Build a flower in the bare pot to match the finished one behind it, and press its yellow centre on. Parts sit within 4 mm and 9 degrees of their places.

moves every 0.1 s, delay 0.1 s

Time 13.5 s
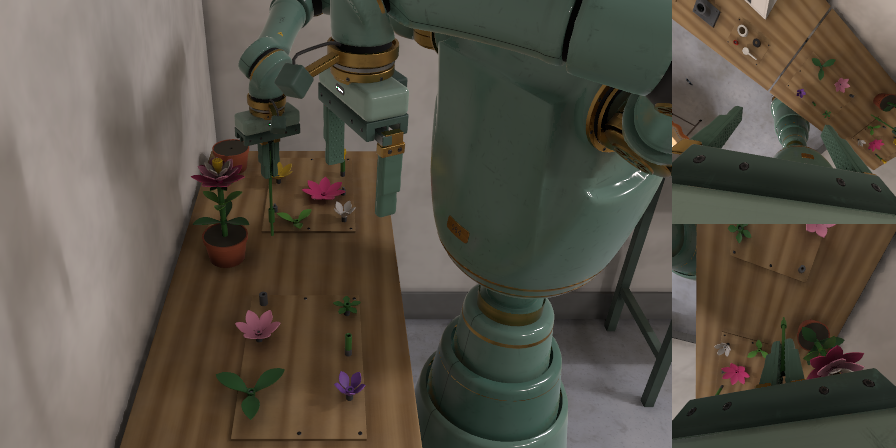C535 R469667532499600499414499450005e494597601 L507600407499600499459500591110e571551376

R488500551500507500500
R488501550501507500500
R487500549501507500500
R486500550501507500500
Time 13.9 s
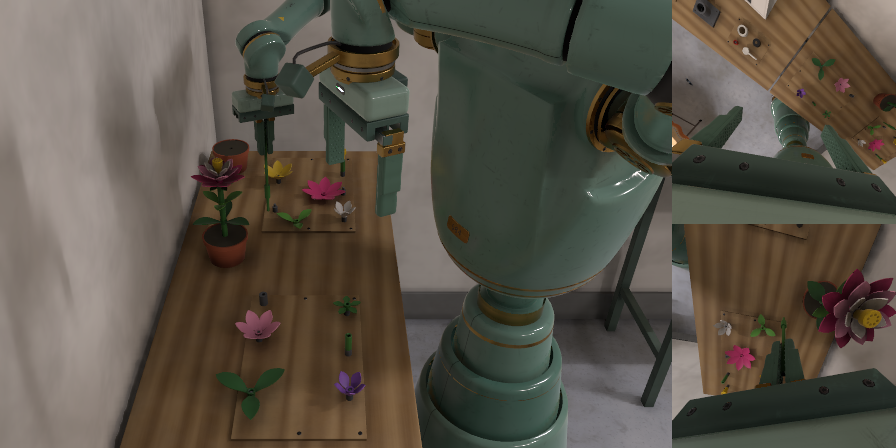C535 R465667554499600499409499459005e508595612 L507600407499600499459500591110e571551376

R485499551500507500500
R485498551500508500500
R486498550501508500500
R488499549501507500500
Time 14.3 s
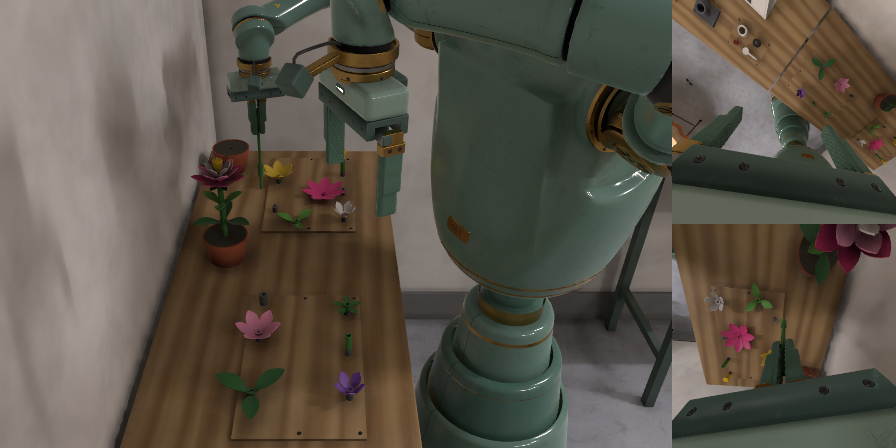C535 R459666577500600498405499470005e518594616 L507600407499600499459500591110e571551376

R488500549501507500500e512500506
R485501550501507500500e506503503
R482501550500507500500
R481500549500507500500
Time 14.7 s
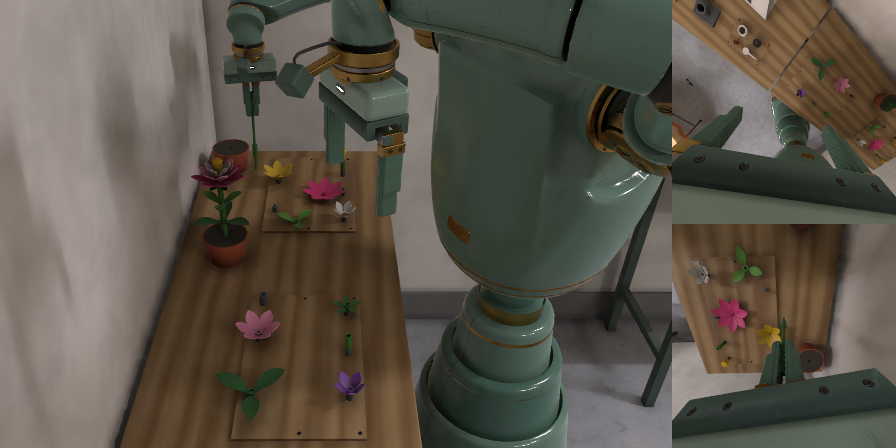C535 R454667599500600499402500480005e521594617 L507600407499600499459500591110e571551376

R480498547501507500500
R478499545501507500500
R474500543501507501500
R472501538501508501500
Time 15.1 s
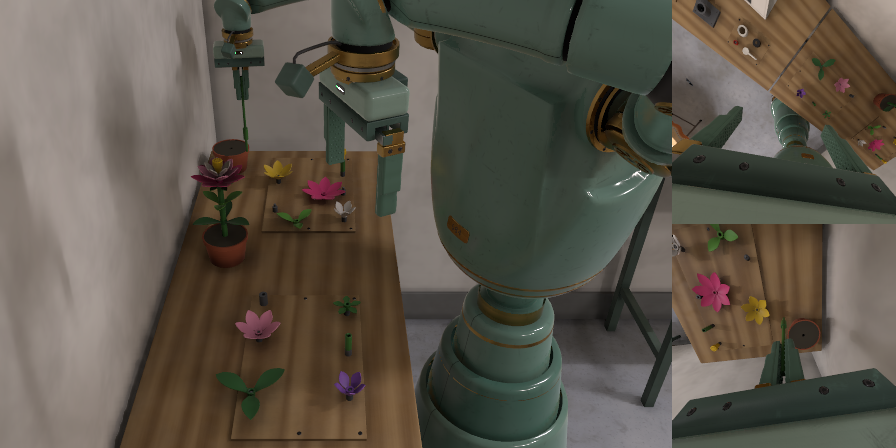C535 R445667619501600498400501491005e513595614 L507600407499600499459500591110e571551376

R473503530501508500500
R480506514502505500500
R487507500
R494504496
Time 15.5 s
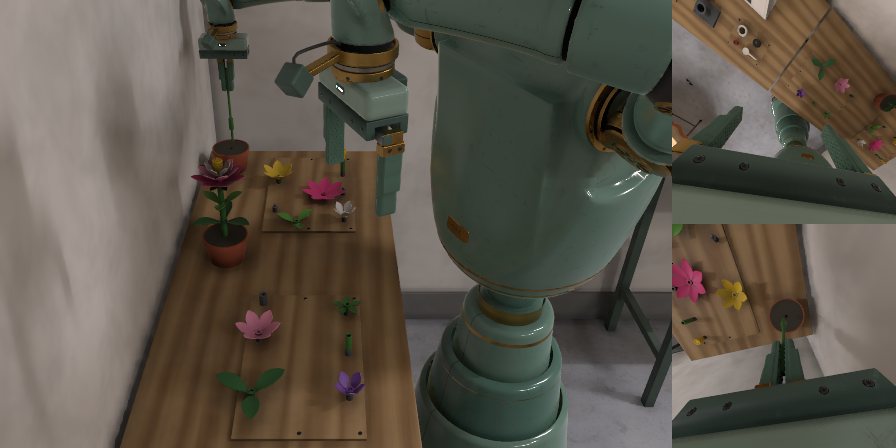C535 R436669630501600499400501500005e502597607 L507600407499600499459501591110e571551376

R498501498
hold
hold
hold
hold
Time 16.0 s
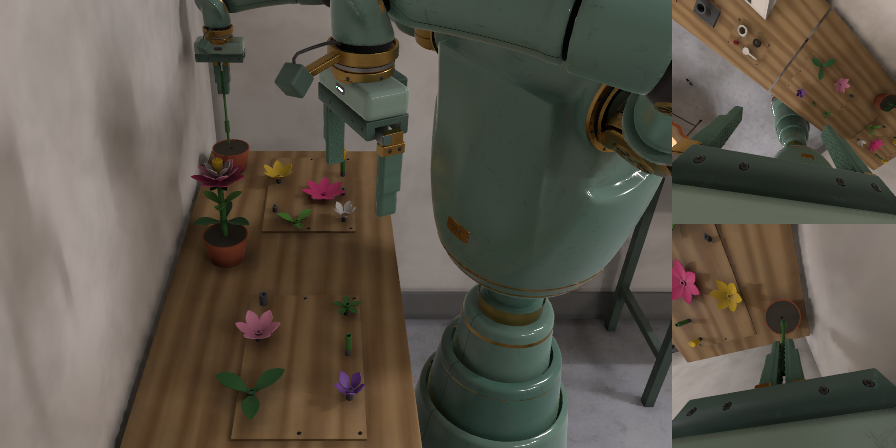C535 R435669629500600500400500500005e501598606 L507600407499600499459501591110e571551376

R502503502499500500500
R504506504
R503507504499500501500
R501506502
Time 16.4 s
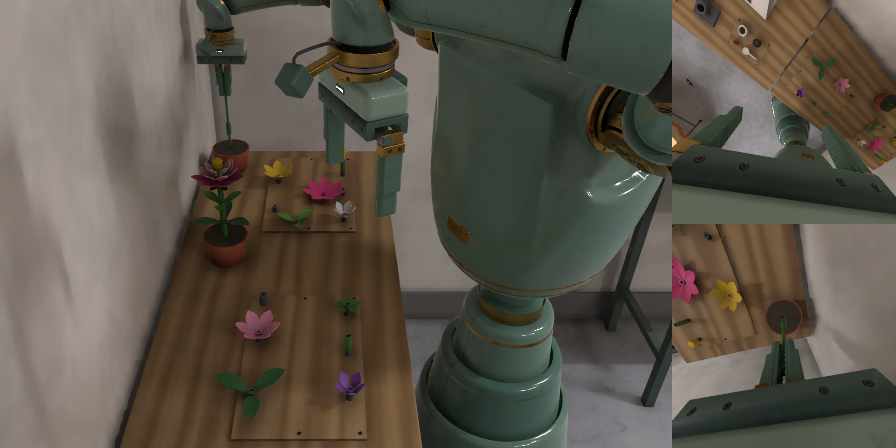C535 R436672630500600498400500500005e501598607 L507600407499600499459501591110e571551376

R501506501
R501506500
hold
R500501500
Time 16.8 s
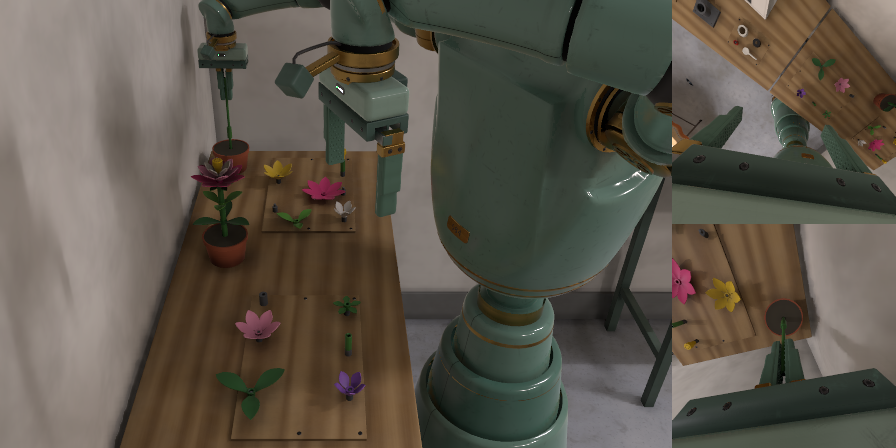C535 R436674630500600498400500500005e501599606 L507600407499600499459500591110e571551376

hold
hold
R501508500
R502515500
R502515500
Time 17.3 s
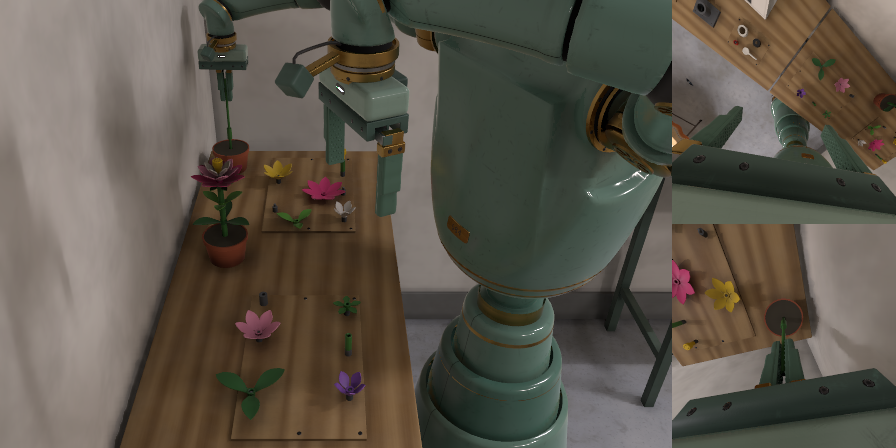C535 R436676630499600498400499500005e500600606 L507600407499600499459500591110e571551376

R501512499500500499520
R501507499
hold
R501499500500500500500
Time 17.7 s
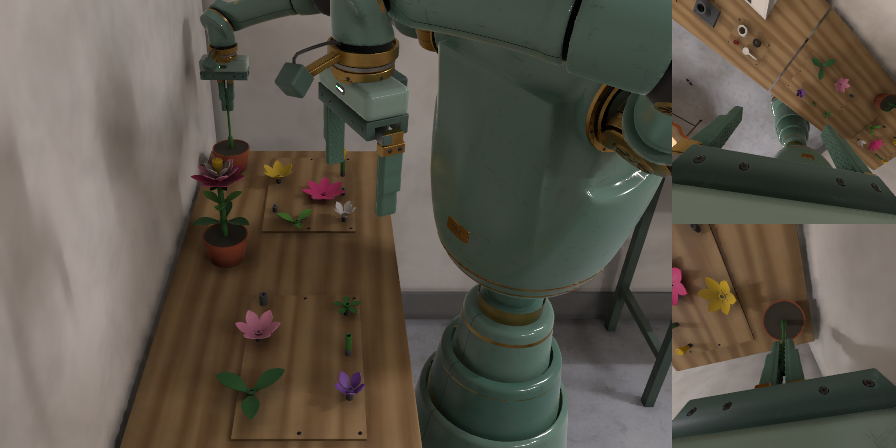C535 R436681630500600498400500500005e499601605 L507600407499600499459501591110e571551376

hold
hold
hold
hold
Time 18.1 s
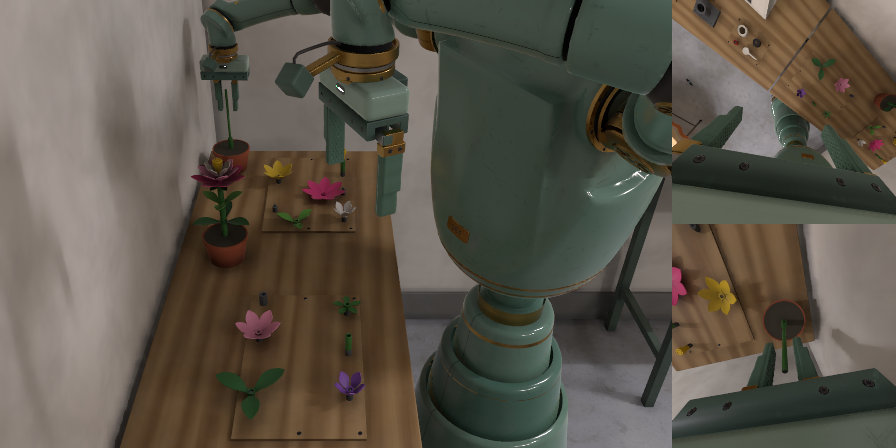C535 R436681630500600498400500500025e499601605 L507600407499600499459501591110e571551376

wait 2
R500491506
R500484508500501500500
R503482491500504500500
R505484469500506500505
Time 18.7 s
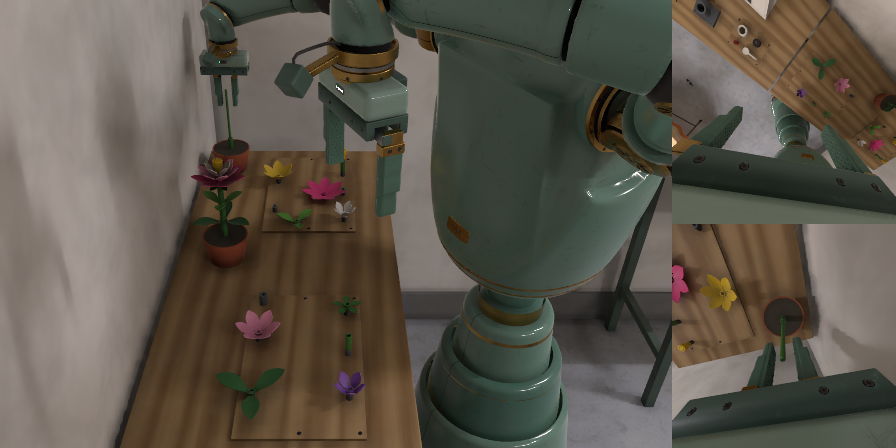C535 R436677632500600498400500501025e501599607 L507600407499600499459501591110e571551376

R506484455500507500500
R507485449500507500500
R506486448500507500500
R506486448500507499500
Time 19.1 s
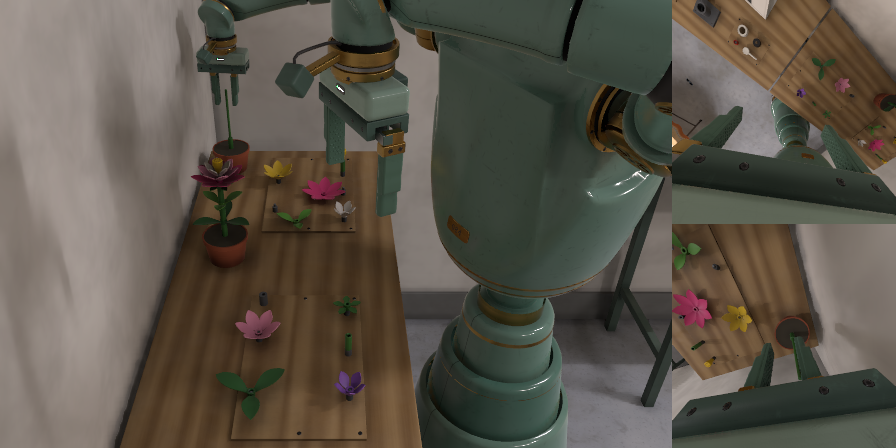C535 R438670612499600499401499512030e508595611 L507600407499600499459501591110e571551376

R505485446499506499500
R505484445499506500500
R507484447499507500500
R509483450499507499500
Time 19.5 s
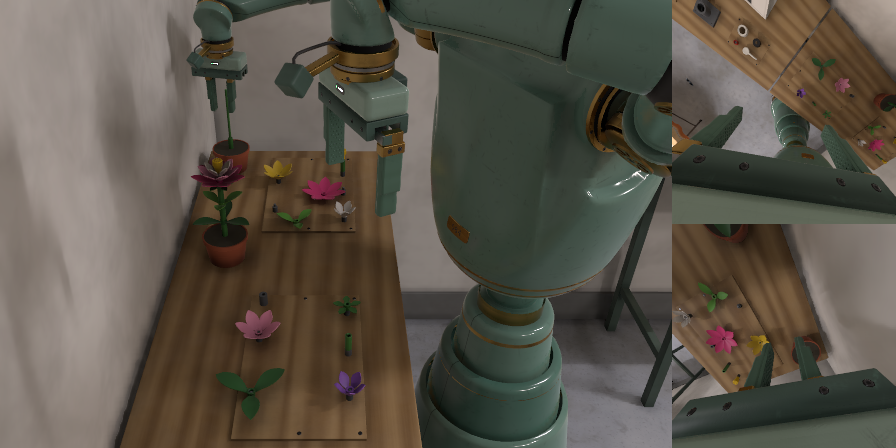C535 R440663588499600499402499521030e507595611 L507600407499600499459501591110e571551376

R509484452500506499500
R507484451500506499504
R507485449499507500500e482497487
R509487449499507500500e480495485
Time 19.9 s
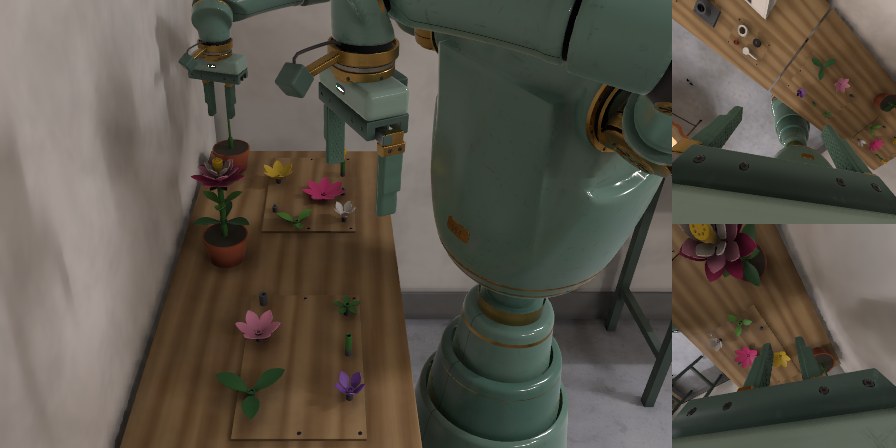C535 R442656567499600499405500531034e501595606 L507600407499600499459501591110e571550376

R509489449500506500500
R509491448500506499500
R509496447499507499500
R510502448499507500500
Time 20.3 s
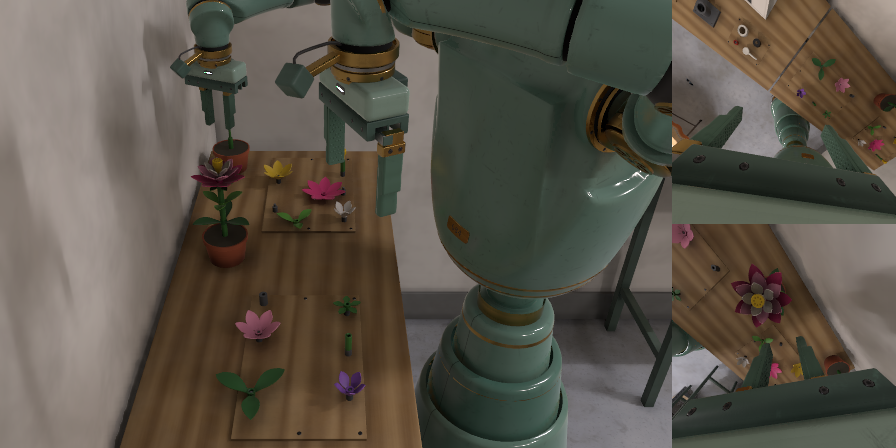C535 R446652544500600499409500541034e490594597 L507600407499600499459501591110e571551376

R512508451500507500500
R514513453500507500504
R515517455499506500500
R517521456499506500500
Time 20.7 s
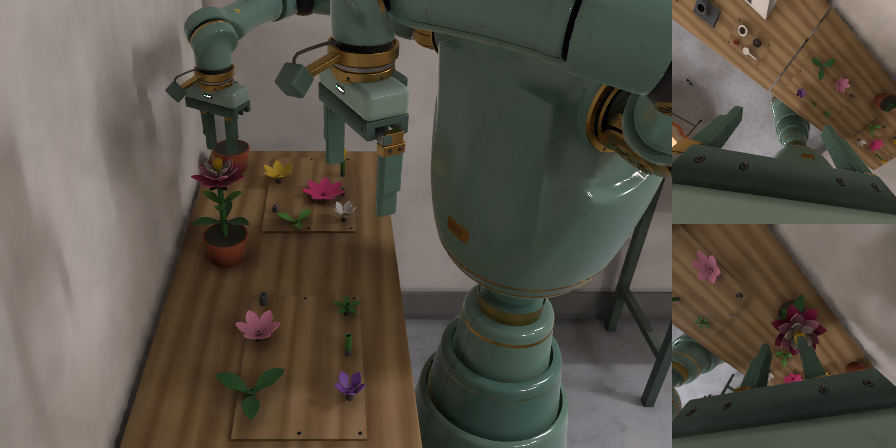C535 R450656522500600499414500550038e481597585 L507600407499600499459501591110e571551376

R516524456499507500500
R516525455500507500500
R517524455500506500500
R518523455499506500500
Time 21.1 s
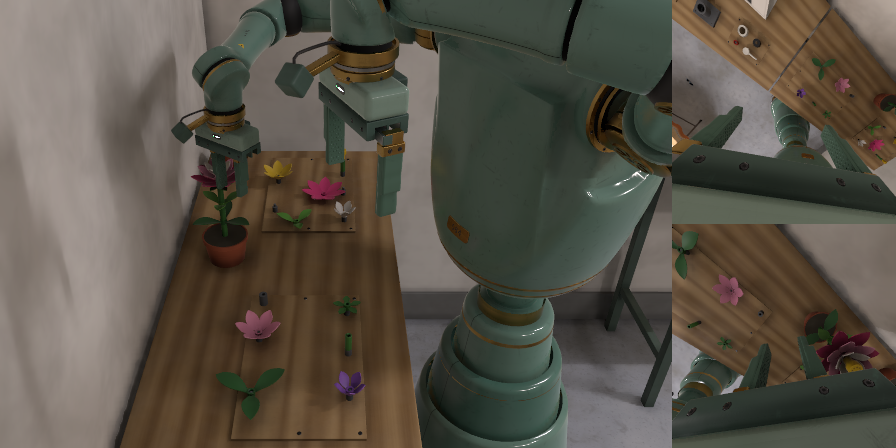C535 R457667502500600500419500559038e474605569 L507600407499600499459501591110e571551376

R515523456499506500500
R513524457499506501504
R512525458500507501500
R512525458500507500500
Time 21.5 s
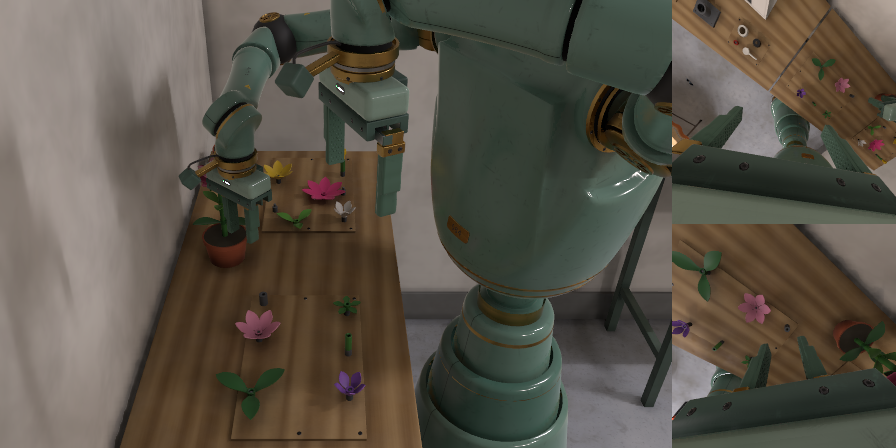C535 R463678482500600499425500566042e472613551 L507600407499600499459501591110e571551376

R513525457499506500500
R515526457499506501500
R515525457500506501500
R515525456500506501500
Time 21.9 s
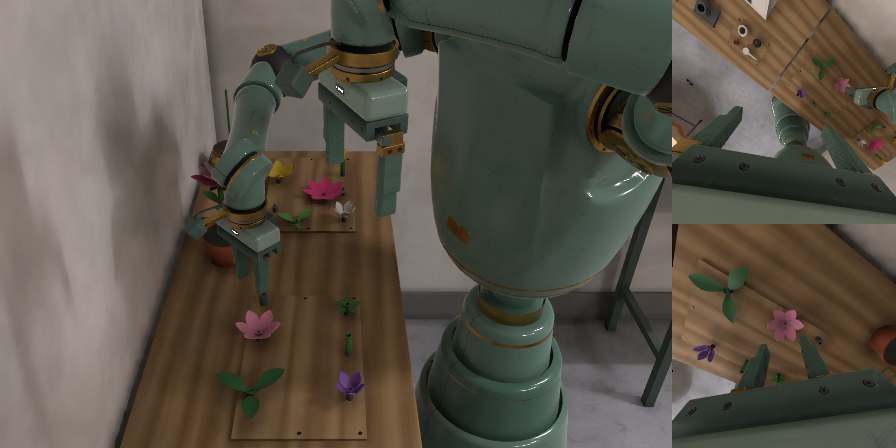C535 R468689463500600499432500574042e475621531 L507600407499600499459501591110e571551376

R514524456499507500500
R513523458499506501500
R511519467499505501500
R508514477499504501500
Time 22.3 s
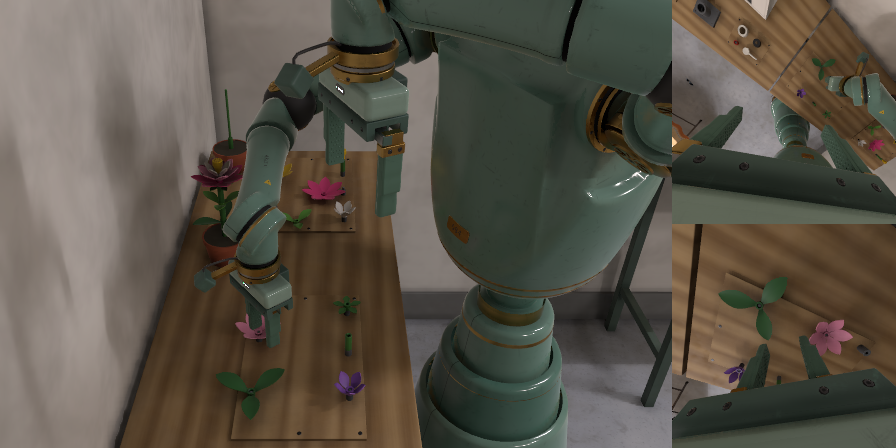C535 R474700444500600500439500580042e484627513 L507600407499600499459501591110e571551376

R504508489
hold
hold
hold
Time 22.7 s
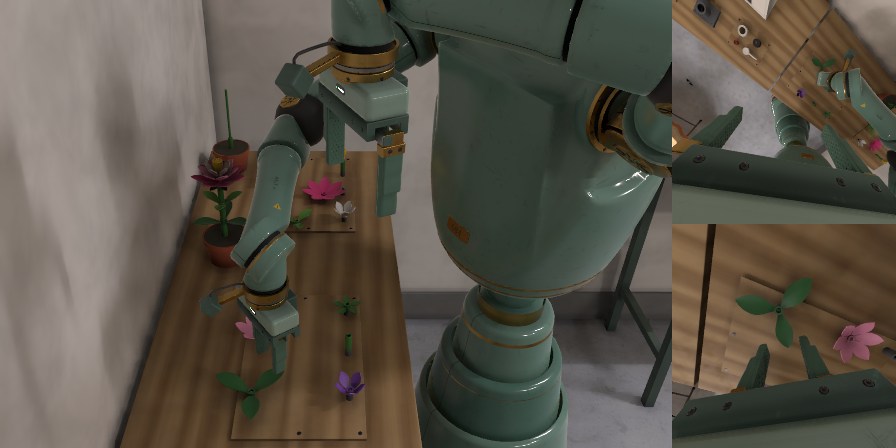C535 R476703439499600499442500581042e486628509 L507600407499600499459501591110e571551376

hold
hold
hold
R499500500
hold
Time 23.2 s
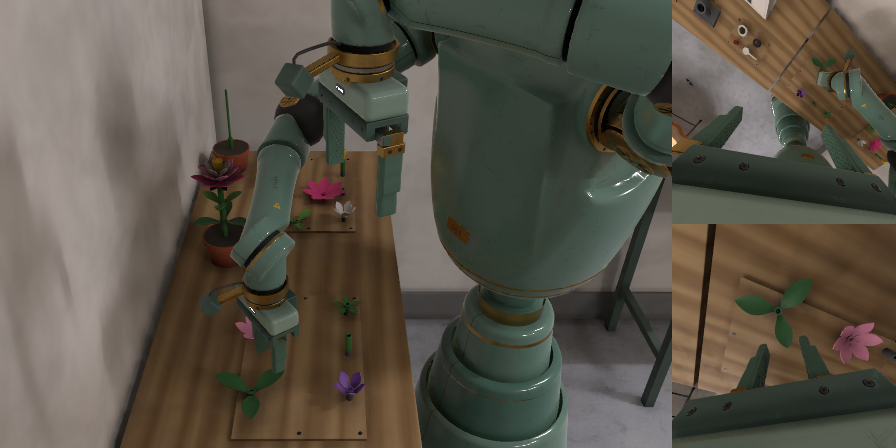C535 R475703439499600499442500581042e486628509 L507600407499600499459500591110e571551376

hold
hold
R501507500500499500500
R501516500501498500500
R501519499
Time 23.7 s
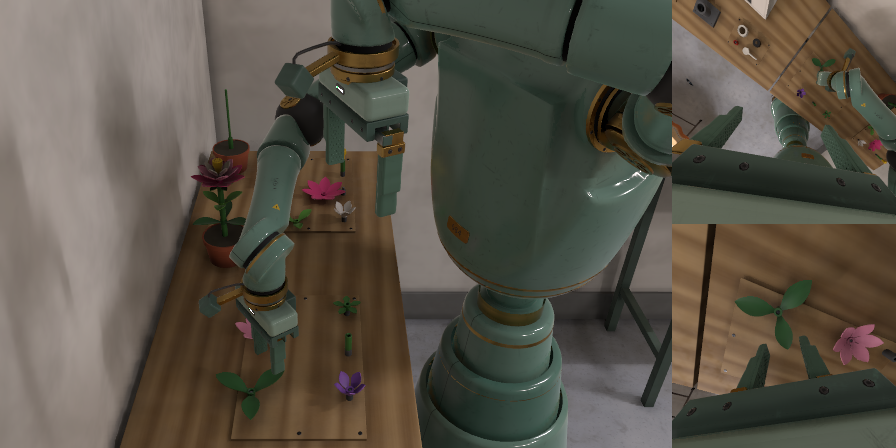C535 R475705439499600499441500581042e488629508 L507600407499600499459501591110e571551376

R500518499500499500500
R500515499
R501511500
R501506500
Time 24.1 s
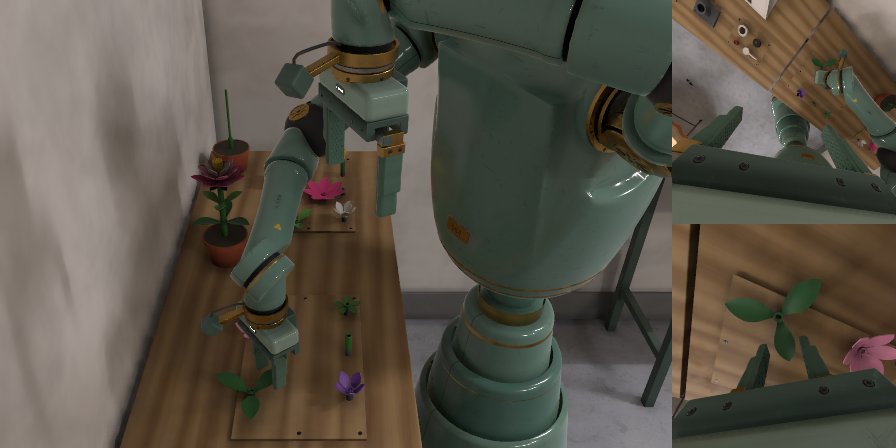C535 R475713439500600500440500580042e491632505 L507600407499600499459501591110e571551376

hold
hold
R500499501500500500492
hold
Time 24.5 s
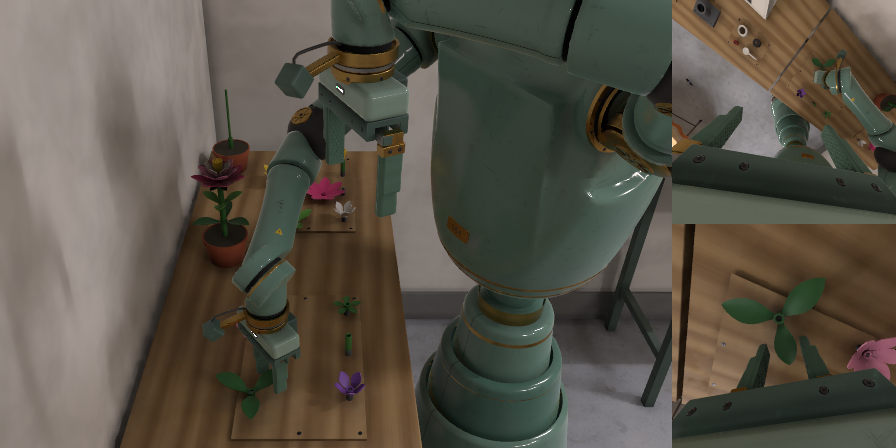C535 R475714439500600500440500580042e491632505 L507600407499600499459500591110e571551376

R500499500500500500492
hold
R500500500500500500492
hold
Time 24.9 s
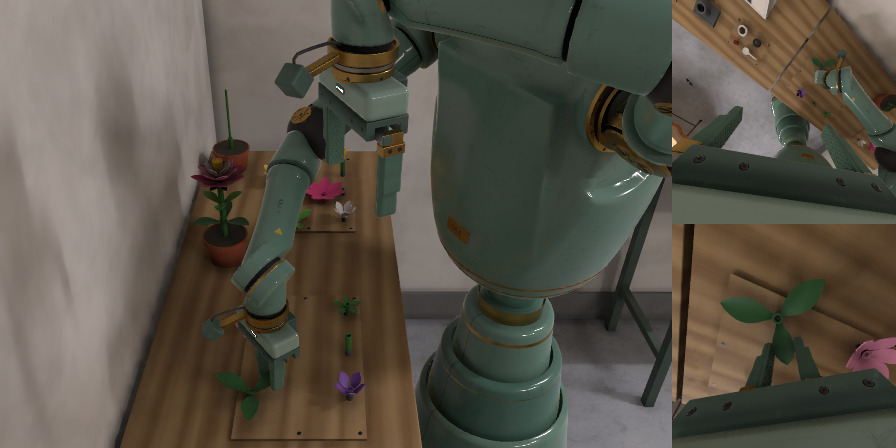C535 R475713439500600500440500580028e491632505 L507600407499600499459500591110e571551376

R500498500
R500490500
R500481500
R500476500
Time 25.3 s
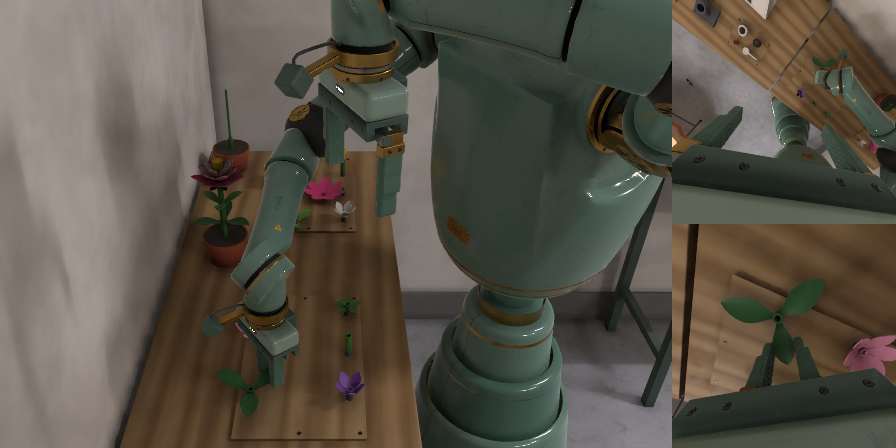C535 R475709439499600500440500580028e489630507 L507600407499600499459500591110e571551376

R501477500
R501485500
hold
hold
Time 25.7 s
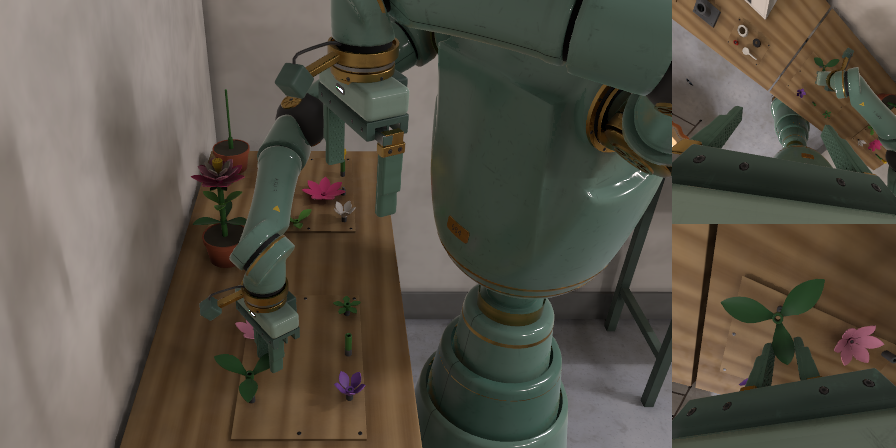C535 R475703439500600500440500580028e486627508 L507600407499600499459500591110e571551376

hold
R498492511499502500500
R496483523499505500500
R494474533500507500500
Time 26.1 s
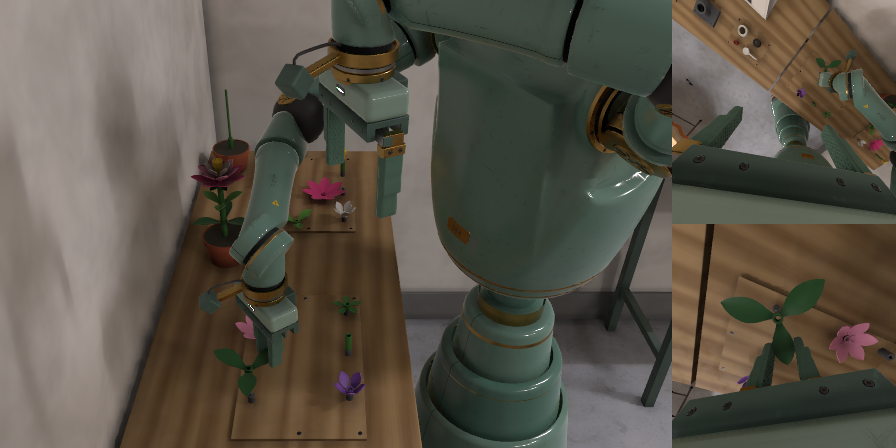C535 R474700443499600499443501582028e483626514 L507600407499600499459500591110e571551376

R493469540501508500500e479489542
R494467545501509499500
R496468547501509499500
R495469547501509499500
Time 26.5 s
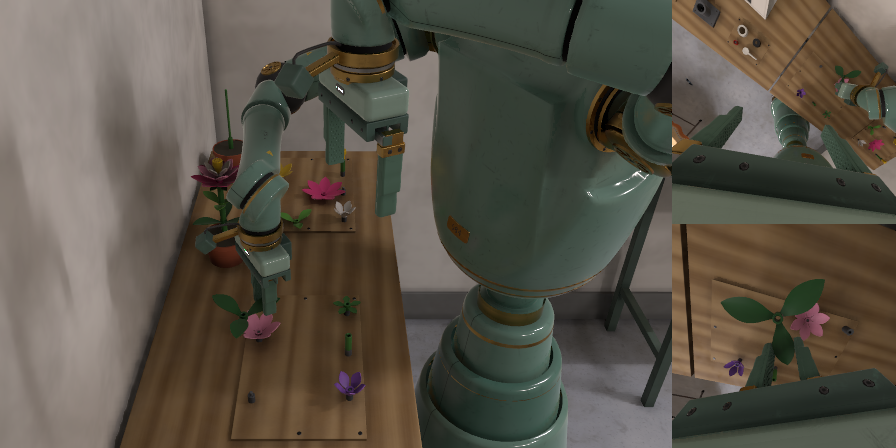C535 R472686462499600499454501589028e475621535 L507600407499600499459500591110e571551376

R493469546501509499500
R493468544501509499500
R493467543501509500500
R494468543501509500500
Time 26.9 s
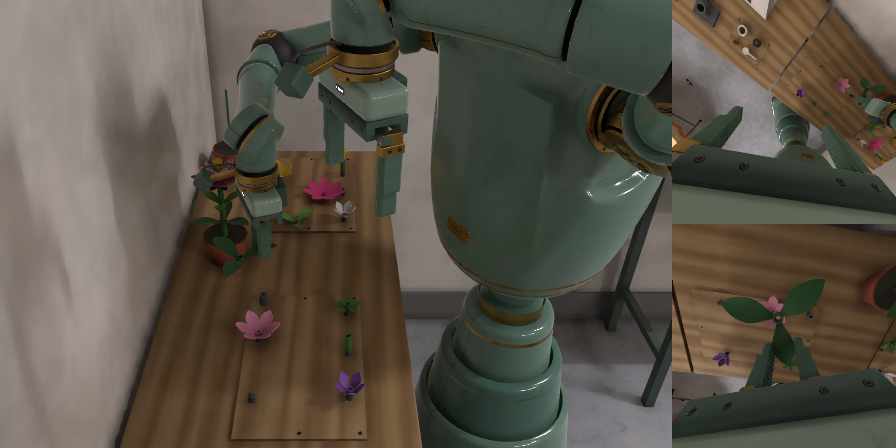C535 R469672481499600499466501594028e472613554 L507600407499600499459500591110e571551376

R493470545500509499500
R492470545500509499500
R492469545501509500500
R493468546501509500500
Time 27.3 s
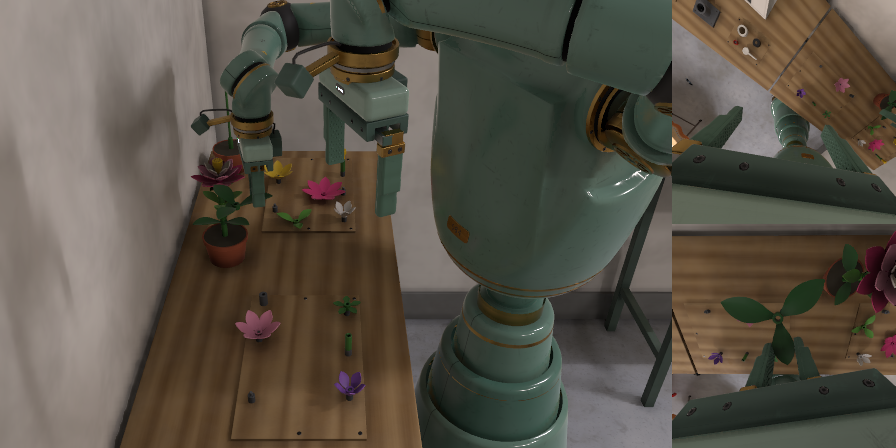C535 R466659500498600499479501598028e476605573 L507600407499600499459500591110e571551376

R494468547501509499500
R494470548501509500500
R493474549501509500500
R493479550500510499500
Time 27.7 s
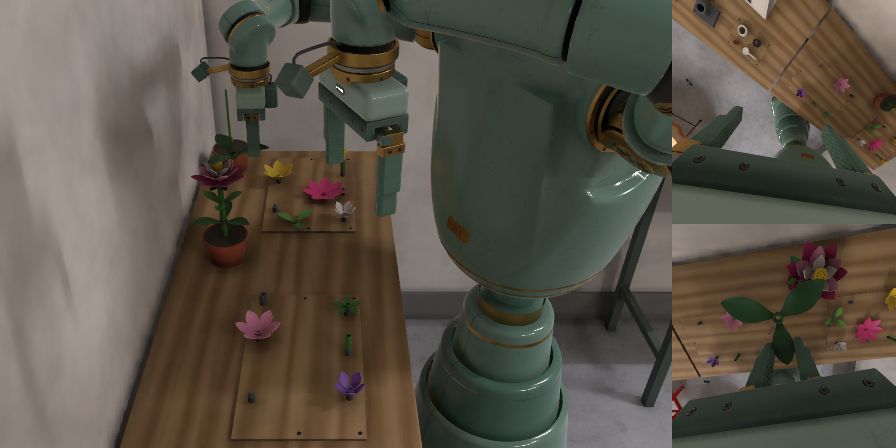C535 R464646520498600499493501600028e485597591 L507600407499600499459500591110e571551376

R493483551500510500500
R493491552501510500500
R492498553501510500500
R492504554501509500500
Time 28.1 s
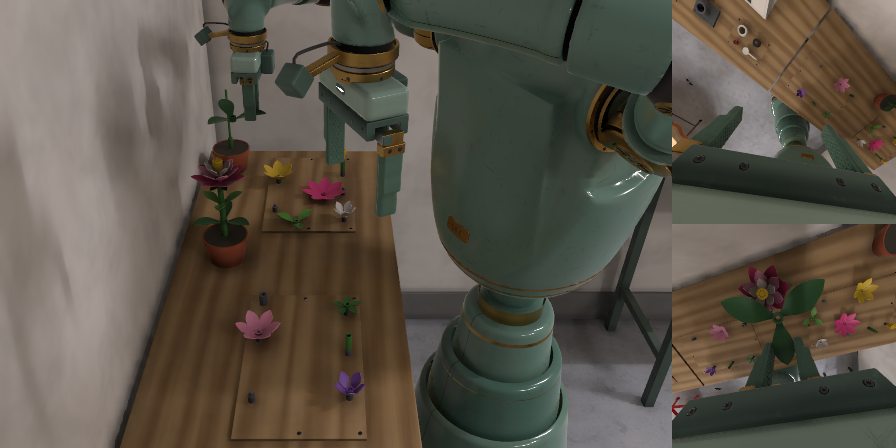C535 R461642543499600499508501600028e499594605 L507600407499600499459500591110e571551376

R493509554500509500500
R492511553500509500500
R491511551501509501500
R492511550501509501500
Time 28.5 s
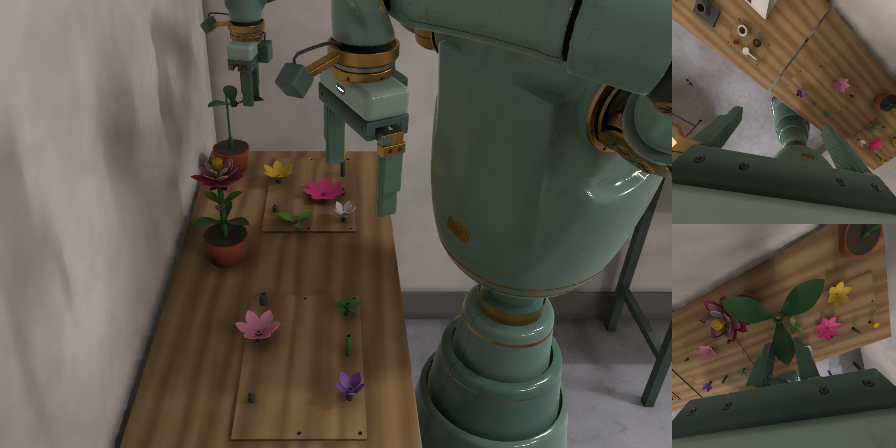C535 R457647566498600499521501598028e513592614 L507600407499600499459500591110e571551376

R493512551500509500500
R493512552500509500500
R492512553501509501500e514501506
R491511554501509501500
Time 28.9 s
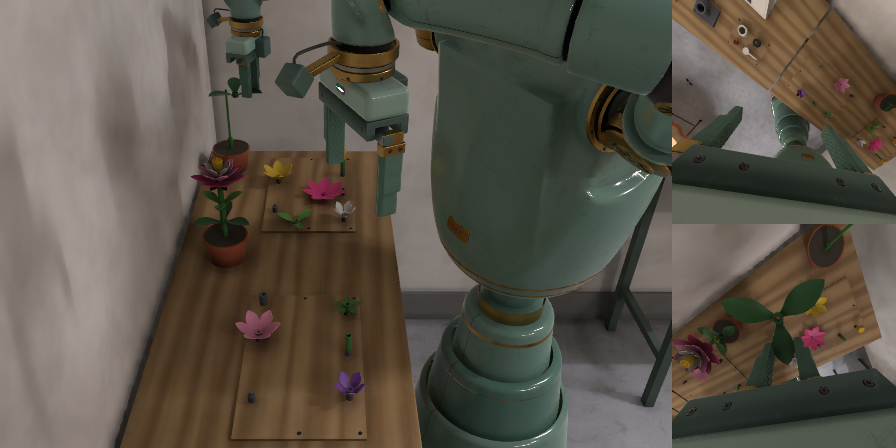C535 R455652589498600500534501594028e522591618 L507600407499600499459500591110e571551376

R490510553500509500500
R490511550501509500500
R491512544501509501500
R491510534501507501500
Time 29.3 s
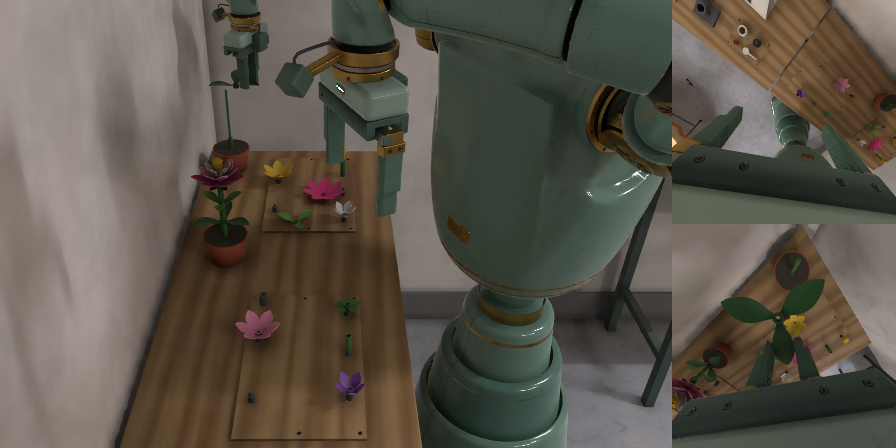C535 R451657611498600500547501588028e523591618 L507600407499600499459500591110e571551376

R490508525
R487507518
R486506513
R491504507
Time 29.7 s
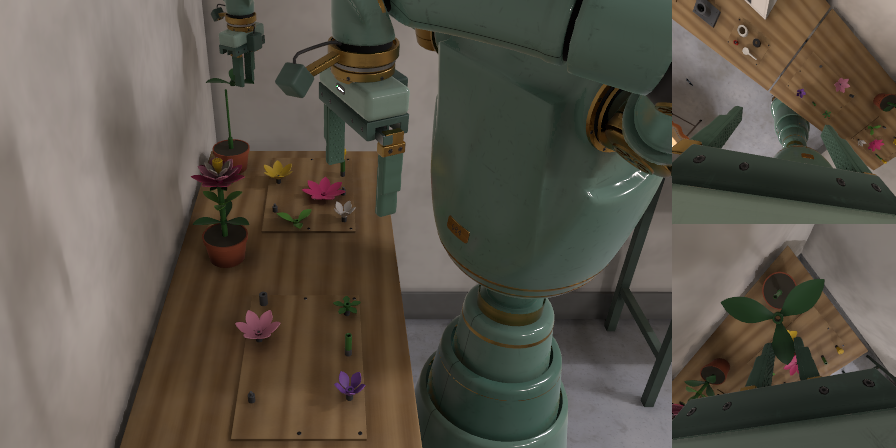C535 R446661621498600500549501587028e518592616 L507600407499600499459500591110e571551376

hold
hold
hold
hold
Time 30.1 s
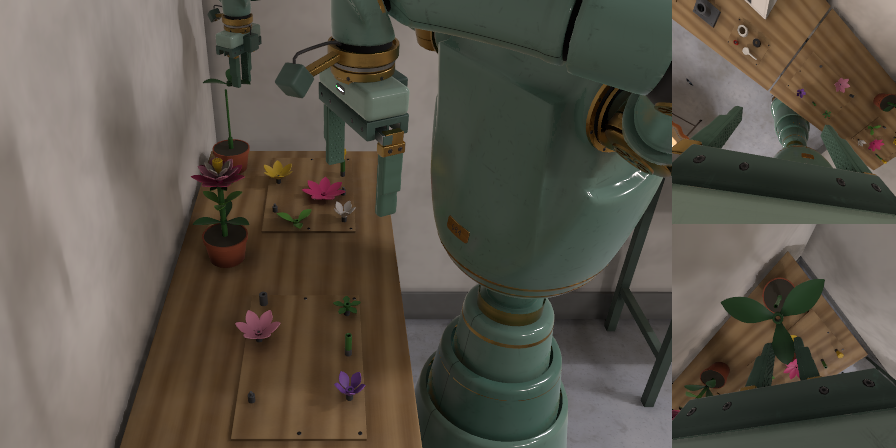C535 R445661621498600501549501587028e517592616 L507600407499600499459500591110e571551376

hold
R495503503
R491506505
R493508503
R497508501500500500500
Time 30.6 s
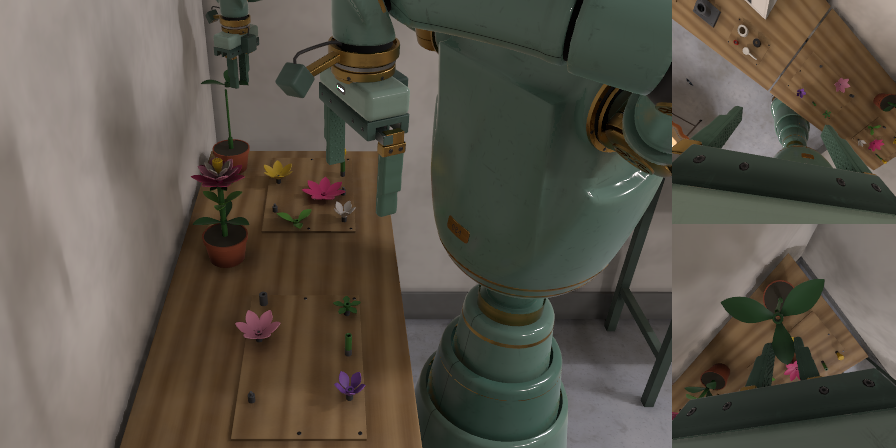C535 R443663622498600500549501587028e514593614 L507600407499600499459501591110e571551376

R500507500
R502506499
R501504500
hold
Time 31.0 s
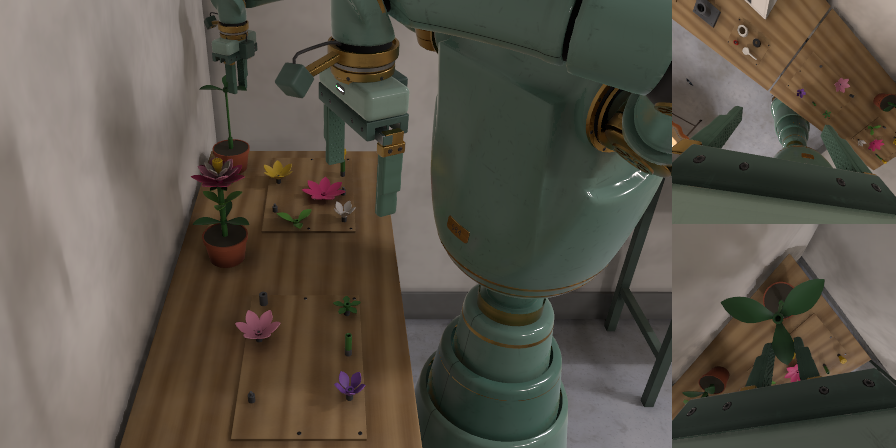C535 R443666622498600500549501587028e513594614 L507600407499600499459500591110e571551376

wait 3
R501499500
hold
hold
R501511499
R500523499
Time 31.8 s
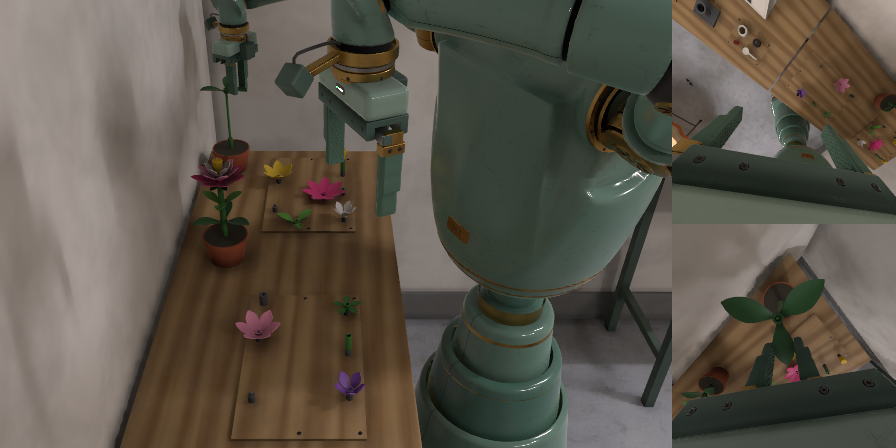C535 R443667622498600500549501587028e513594614 L507600407499600499459501591110e571551376

R499530500
R499532501
R500533500
R501534500
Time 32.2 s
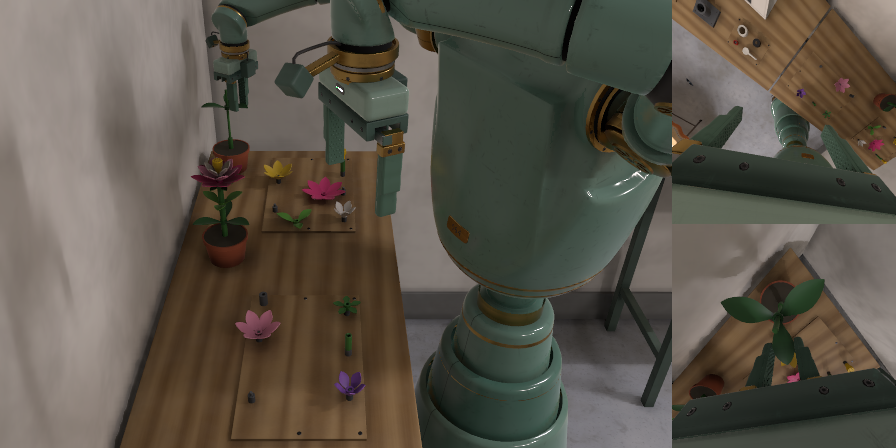C535 R442681622499600500549501587028e508597611 L507600407499600499459500591110e571551376

R501532500
R501528501
R501521501
R501513500500500500515
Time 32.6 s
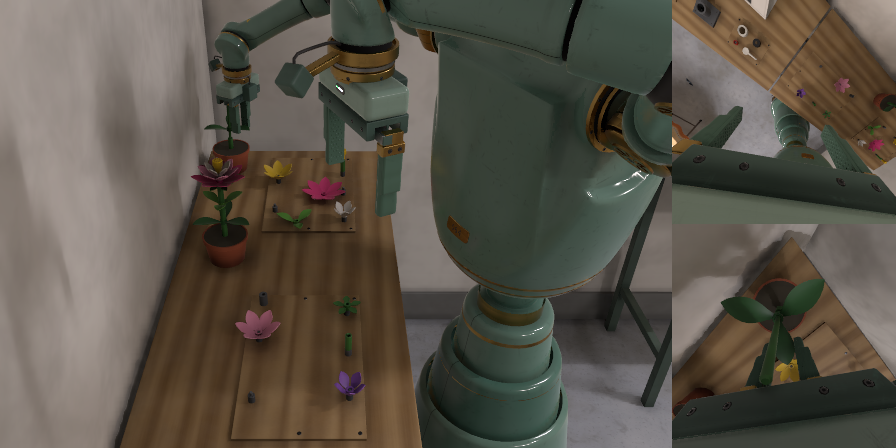C535 R443694622499600500549501587028e504602608 L507600407499600499459500591110e571551376

R500506500500500500514
hold
hold
hold
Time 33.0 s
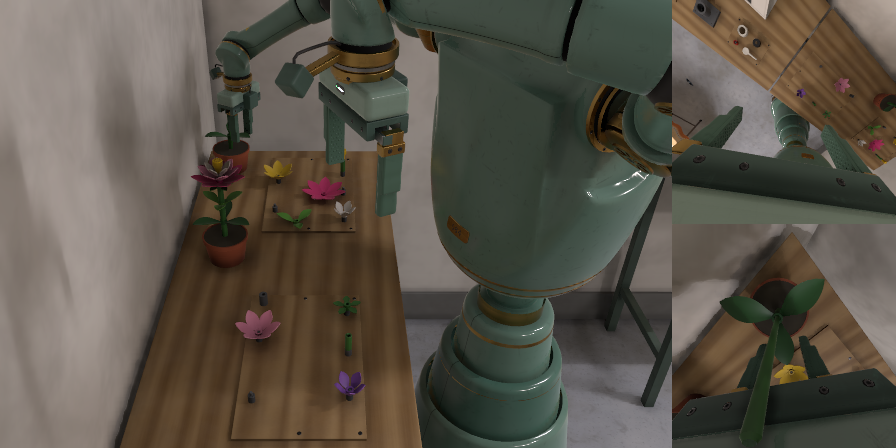C535 R443697622499600500549501587042e503603608 L507600407499600499459501591110e571551376

hold
R504488498
R510479493
R520480483500498501500
R526487472499495501503
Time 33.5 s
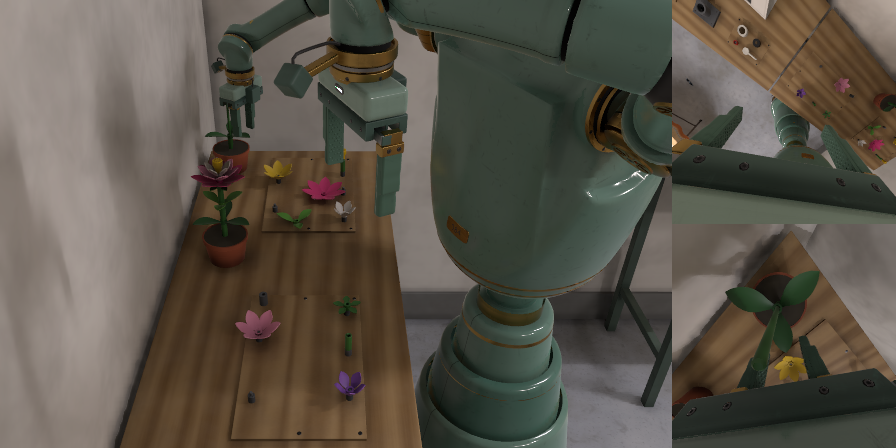C535 R447690619498600500548501588042e510597612 L507600407499600499459501591110e571551376

R524494466498489501500
R518499464497484502495e516494509
R515500461496482503500e513498507
R516500458496481503500
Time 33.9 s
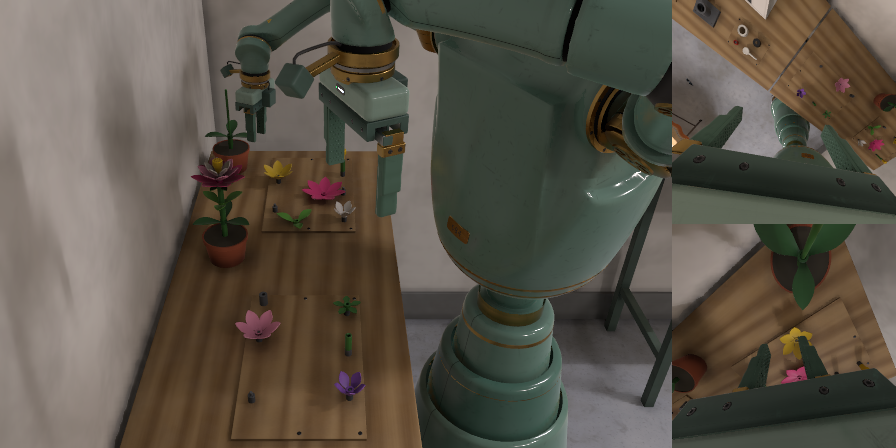C535 R455689603494600496529505596040e518593616 L507600407499600499459501591110e571551376

R517499457497481503500
R517499457497481503500
R516499456497481503500
R516499456496481503503
